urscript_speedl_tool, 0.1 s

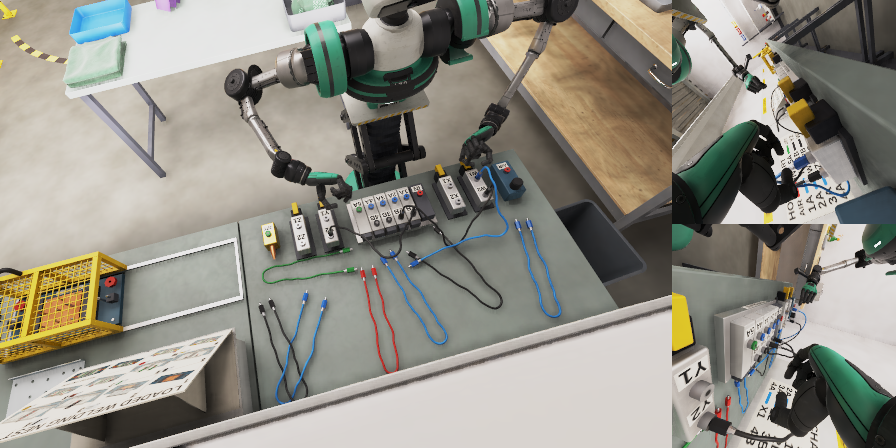R -60 850 493, 44 46 -77, 87 0 50, 11, tips 18 29 106, 17 65 107, 7 43 74, -10 40 66, -21 39 59. L 388 895 647, 7 10 -99, 99 7 8, 11, tips 18 -29 107, 17 -65 108, 6 -44 68, -10 -41 59, -22 -40 53. Base. Camera 992, -8 89 45, 100 9 0

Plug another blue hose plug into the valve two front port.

speedl(in_tool([0.000, 0.000, 0.000, 0.00, 0.00, 0.00]), a=5) # right
rq_move(226) # right
set_thumb([0.000, 0.000, 0.000]) # right
set_index([0.000, 0.000, 0.000]) # right
set_middle([0.000, 0.000, 0.000]) # right
set_ring([0.000, 0.000, 0.000]) # right
set_little([0.000, 0.000, 0.000]) # right
speedl(in_tool([-0.006, 0.000, -0.008, 0.00, 0.00, 0.00]), a=5) # left
rq_move(226) # left
set_thumb([0.000, 0.000, 0.000]) # left
set_index([0.000, 0.000, 0.000]) # left
set_middle([0.000, -0.005, 0.019]) # left
set_ring([0.000, 0.000, 0.000]) # left
set_little([0.012, 0.016, 0.019]) # left
set_base([0.000, 0.000, 0.00])
